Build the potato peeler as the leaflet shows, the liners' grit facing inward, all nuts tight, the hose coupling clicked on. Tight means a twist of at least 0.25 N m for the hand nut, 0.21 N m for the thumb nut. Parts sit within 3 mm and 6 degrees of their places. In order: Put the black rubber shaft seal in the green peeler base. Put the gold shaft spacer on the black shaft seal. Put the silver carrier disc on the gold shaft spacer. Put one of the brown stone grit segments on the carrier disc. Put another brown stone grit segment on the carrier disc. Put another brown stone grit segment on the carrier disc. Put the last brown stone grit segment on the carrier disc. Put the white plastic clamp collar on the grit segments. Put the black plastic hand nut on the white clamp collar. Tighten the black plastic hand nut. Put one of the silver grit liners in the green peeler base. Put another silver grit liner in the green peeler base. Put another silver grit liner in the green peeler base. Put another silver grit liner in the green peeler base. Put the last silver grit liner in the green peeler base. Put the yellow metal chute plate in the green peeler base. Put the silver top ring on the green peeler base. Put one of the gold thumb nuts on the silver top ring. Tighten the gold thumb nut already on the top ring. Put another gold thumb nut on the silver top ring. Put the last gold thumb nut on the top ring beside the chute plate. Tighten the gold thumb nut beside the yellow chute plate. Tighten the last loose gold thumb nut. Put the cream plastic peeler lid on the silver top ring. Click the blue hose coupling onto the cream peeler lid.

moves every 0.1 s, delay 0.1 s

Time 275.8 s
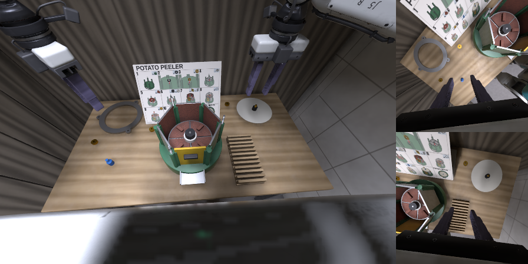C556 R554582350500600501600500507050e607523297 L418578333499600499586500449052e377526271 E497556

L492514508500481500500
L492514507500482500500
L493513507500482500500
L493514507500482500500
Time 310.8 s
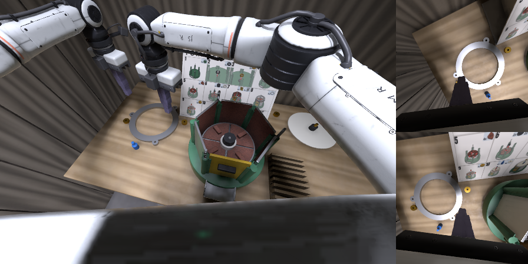C556 R473595342501600501588500452000e542526309 L427594370500600499588500453000e405529297 E497556

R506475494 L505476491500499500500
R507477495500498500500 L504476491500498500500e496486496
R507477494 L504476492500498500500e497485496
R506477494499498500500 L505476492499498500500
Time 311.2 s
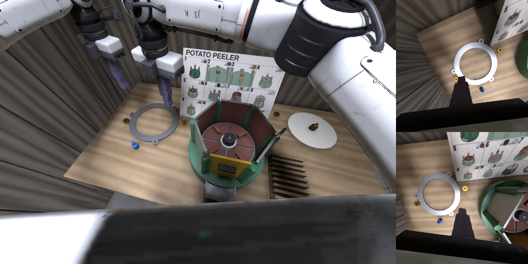C556 R476584340501600502589500455000e546520309 L429583366499600500589501455000e402523294 E497556

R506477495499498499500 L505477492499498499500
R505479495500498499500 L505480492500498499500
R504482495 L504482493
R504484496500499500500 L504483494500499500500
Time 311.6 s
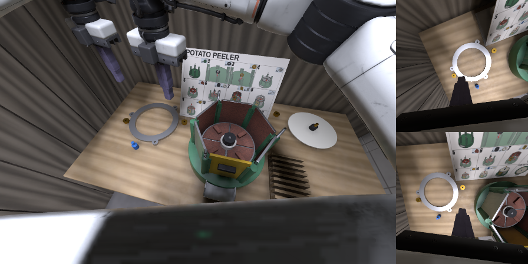C556 R478574337501600502590500457000e548516309 L431574362500600500591500457000e401520293 E497556

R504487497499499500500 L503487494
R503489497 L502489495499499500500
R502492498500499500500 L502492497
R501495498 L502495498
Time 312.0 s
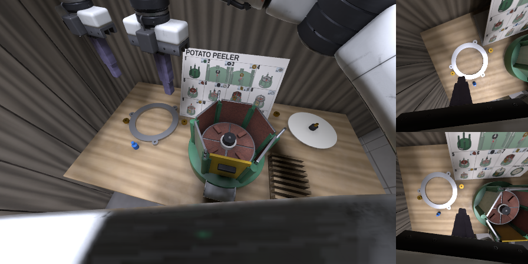C556 R480569336501600501591500458000e549513308 L432568360500600499591499459000e401518293 E497556

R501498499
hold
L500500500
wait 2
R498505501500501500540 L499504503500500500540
